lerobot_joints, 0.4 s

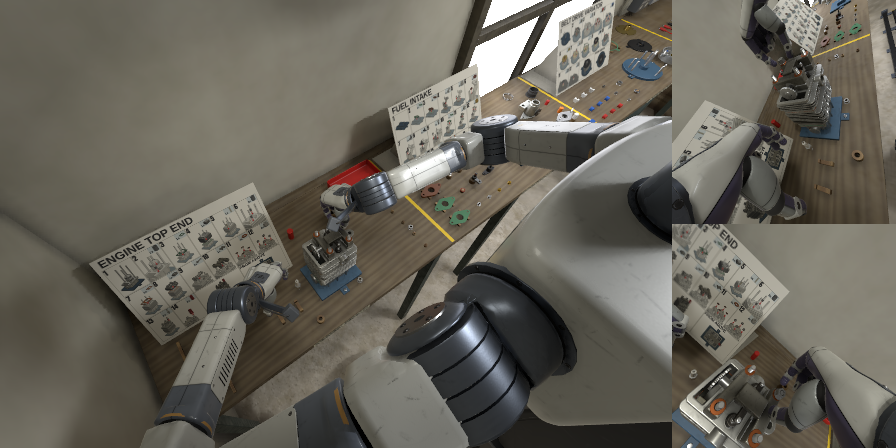R joints 54 12 -86 101 18 -85 78, 479 75 229, 0 0 -100, 99 16 0, 20, tips 15 20 125, 15 67 126, 7 44 73, -10 40 66, -21 39 59. L joints 19 72 -55 109 72 -29 -19, 417 297 170, 0 0 -100, -67 74 0, 81, tips 15 2 124, 24 -95 125, 6 -95 125, -10 -40 66, -21 -39 59. Torso joints 938. Base. Camera 88 344 950, 44 -31 -84, -58 -82 0
{"right_j1.pos": 53.6, "right_j2.pos": 11.9, "right_j3.pos": -85.7, "right_j4.pos": 100.6, "right_j5.pos": 18.2, "right_j6.pos": -84.5, "right_j7.pos": 78.2, "right_grip.pos": 21, "right_thumb_x.pos": 14.8, "right_thumb_y.pos": 20.3, "right_thumb_z.pos": 125.1, "right_index_x.pos": 15.0, "right_index_y.pos": 67.4, "right_index_z.pos": 125.6, "right_middle_x.pos": 6.7, "right_middle_y.pos": 44.0, "right_middle_z.pos": 73.2, "right_ring_x.pos": -9.9, "right_ring_y.pos": 40.2, "right_ring_z.pos": 65.9, "right_little_x.pos": -20.8, "right_little_y.pos": 38.9, "right_little_z.pos": 59.2, "left_j1.pos": 19.5, "left_j2.pos": 72.1, "left_j3.pos": -55.4, "left_j4.pos": 109.2, "left_j5.pos": 72.4, "left_j6.pos": -29.1, "left_j7.pos": -19.4, "left_grip.pos": 85, "left_thumb_x.pos": 15.0, "left_thumb_y.pos": 1.6, "left_thumb_z.pos": 124.4, "left_index_x.pos": 23.5, "left_index_y.pos": -94.8, "left_index_z.pos": 125.4, "left_middle_x.pos": 6.1, "left_middle_y.pos": -94.9, "left_middle_z.pos": 125.3, "left_ring_x.pos": -10.3, "left_ring_y.pos": -40.3, "left_ring_z.pos": 65.9, "left_little_x.pos": -21.4, "left_little_y.pos": -39.2, "left_little_z.pos": 59.3, "t1.pos": 938.5, "forward.pos": 0.0, "left.pos": 0.0, "turn_left.pos": 0.0}

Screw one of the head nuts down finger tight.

{"right_j1.pos": 64.6, "right_j2.pos": 21.2, "right_j3.pos": -93.4, "right_j4.pos": 98.7, "right_j5.pos": 46.1, "right_j6.pos": -48.4, "right_j7.pos": 31.3, "right_grip.pos": 16, "right_thumb_x.pos": 14.9, "right_thumb_y.pos": 25.7, "right_thumb_z.pos": 124.1, "right_index_x.pos": 15.7, "right_index_y.pos": 67.8, "right_index_z.pos": 125.6, "right_middle_x.pos": 6.6, "right_middle_y.pos": 44.1, "right_middle_z.pos": 73.7, "right_ring_x.pos": -10.0, "right_ring_y.pos": 40.6, "right_ring_z.pos": 65.5, "right_little_x.pos": -20.7, "right_little_y.pos": 38.9, "right_little_z.pos": 59.4, "left_j1.pos": 19.4, "left_j2.pos": 71.9, "left_j3.pos": -55.5, "left_j4.pos": 108.9, "left_j5.pos": 72.6, "left_j6.pos": -29.0, "left_j7.pos": -19.7, "left_grip.pos": 85, "left_thumb_x.pos": 15.1, "left_thumb_y.pos": 1.9, "left_thumb_z.pos": 124.7, "left_index_x.pos": 23.5, "left_index_y.pos": -94.9, "left_index_z.pos": 125.4, "left_middle_x.pos": 6.1, "left_middle_y.pos": -94.7, "left_middle_z.pos": 125.3, "left_ring_x.pos": -10.4, "left_ring_y.pos": -40.3, "left_ring_z.pos": 65.4, "left_little_x.pos": -20.7, "left_little_y.pos": -38.6, "left_little_z.pos": 59.5, "t1.pos": 940.2, "forward.pos": 0.0, "left.pos": 0.1, "turn_left.pos": 0.0}
